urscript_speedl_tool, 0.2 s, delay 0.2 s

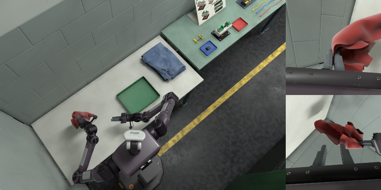R -234 1972 543, -99 16 -3, -10 -78 -62, 33. L -487 1821 515, -63 50 59, 36 87 -34, 4. Base. Camera 2206, 1 93 36, 100 -1 0

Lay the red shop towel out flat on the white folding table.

speedl(in_tool([0.006, 0.003, -0.003, 0.13, -0.16, 0.66]), a=5) # right
rq_move(180) # right
speedl(in_tool([0.015, -0.010, 0.012, 0.01, -0.07, -0.04]), a=5) # left
rq_move(243) # left
set_base([0.000, 0.000, 0.00])
